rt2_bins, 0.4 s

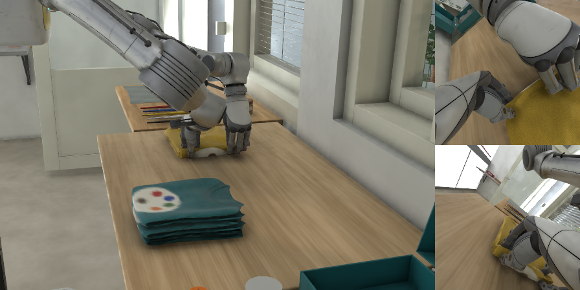R 478 14 22, 1 29 -96, 1 96 29, 10, tips 16 35 135, 25 61 136, 7 62 136, -11 59 132. L 602 11 21, 0 29 -96, 1 96 29, 10, tips 16 -37 136, 25 -64 136, 7 -62 136, -11 -59 131. Base. Camera 162 -1369 532, 26 91 -33, 96 -27 1

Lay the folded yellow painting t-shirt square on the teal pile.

0 128 130 127 132 129 128 255 128 129 128 128 124 127 127 125 128 128 124 128 128 130 127 130 128 128 255 128 128 128 128 134 128 128 131 128 128 132 128 128 128 128
